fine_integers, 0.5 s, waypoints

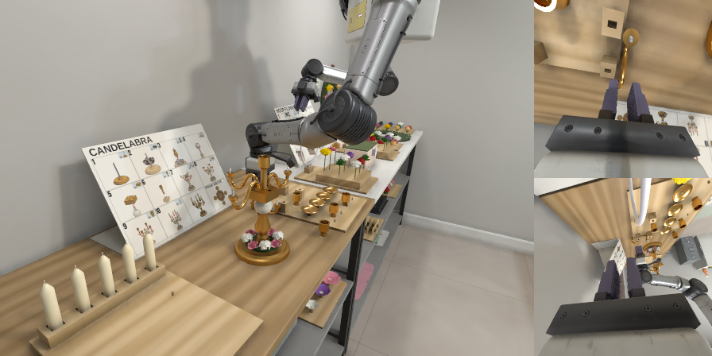R 222 -255 301, 28 49 -82, -86 50 0, 15. L 365 109 91, 0 -1 -100, 47 88 -1, 18. Base. Camera 333 1071 473, 1 -94 -34, -100 -2 2
22208,-25493,30050,-12896,22424,4072,1465,36487,10898,9080,-7589,-30459,98,1826,0,0,0

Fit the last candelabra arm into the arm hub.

22185,-25519,30033,-12896,22424,4072,1465,36680,10820,5691,-7502,-30473,37,1826,1,5,2
